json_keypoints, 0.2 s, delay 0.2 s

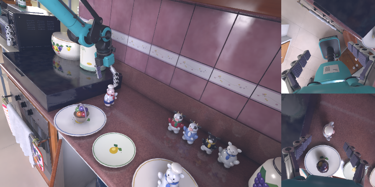R 539 -540 170, 21 -17 -96, -63 -78 0, 103. L 503 -56 290, 0 0 -100, 0 -100 0, 116. Camera -249 -570 560, 86 -17 -48, -9 -98 20
{"right": {"points": [513.6, -518.8, 285.2, 577.5, -491.7, 169.6, 500.5, -587.6, 169.9]}, "left": {"points": [503.3, -56.2, 410.5, 503.1, -123.9, 290.3, 503.1, 12.1, 290.6]}}

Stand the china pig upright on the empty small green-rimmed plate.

{"right": {"points": [518.8, -519.1, 274.0, 583.1, -491.8, 158.7, 506.0, -587.5, 158.5]}, "left": {"points": [503.1, -56.1, 410.5, 503.0, -124.0, 290.5, 502.9, 12.0, 290.6]}}
